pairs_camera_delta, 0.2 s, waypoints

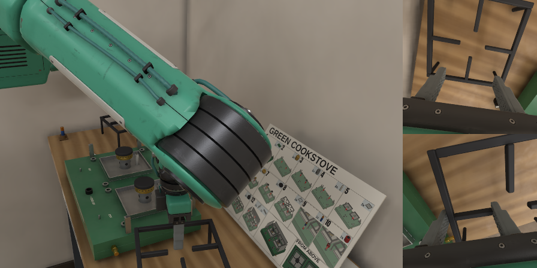R -59 226 868, -4 91 42, 21 42 -88, 67. L -336 -124 1559, -3 91 42, 58 36 -73, 76. Base. Camera 717, 3 -91 -42

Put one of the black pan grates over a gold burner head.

R: position x=+1 y=-29 z=-14 rotation rx=-0.6 ry=+0.0 rz=-0.1 grip=-10 | L: position x=+0 y=+0 z=+0 | base forward=+0 left=+0 turn_left=+0.0
